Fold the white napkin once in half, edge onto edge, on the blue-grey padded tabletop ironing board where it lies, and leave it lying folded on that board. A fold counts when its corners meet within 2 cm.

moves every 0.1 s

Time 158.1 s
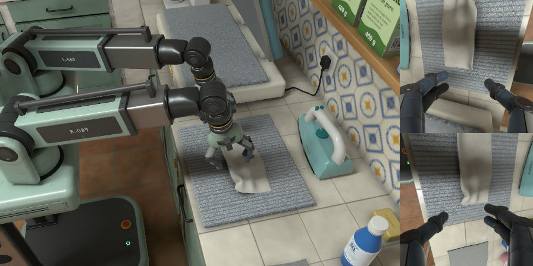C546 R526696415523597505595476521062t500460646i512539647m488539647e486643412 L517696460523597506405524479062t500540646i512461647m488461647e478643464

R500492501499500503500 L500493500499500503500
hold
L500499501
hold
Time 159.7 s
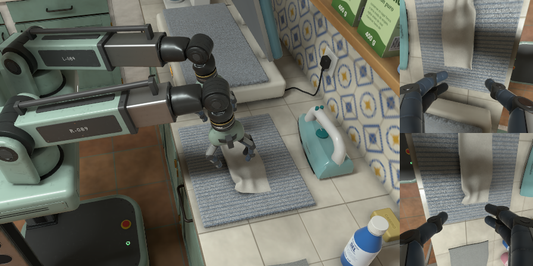C546 R526696415522597505595478521063t500459646i512540647m488540647e488641412 L517696460522597505405522479063t500541646i512461647m488461647e480641464

hold
hold
hold
hold
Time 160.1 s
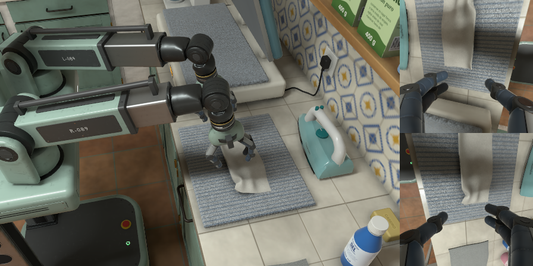C546 R526696415522597505595478521063t500459646i512540647m488540647e488641412 L517696460522597505405522479063t500541646i512461647m488461647e480641464

hold
hold
hold
hold
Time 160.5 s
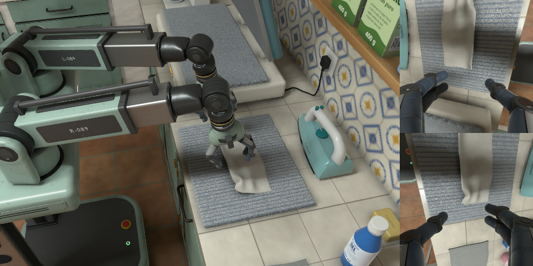C546 R526696415522597505595478521063t500459646i512540647m488540647e488641412 L517696460522597505405522479063t500541646i512461647m488461647e480641464

done
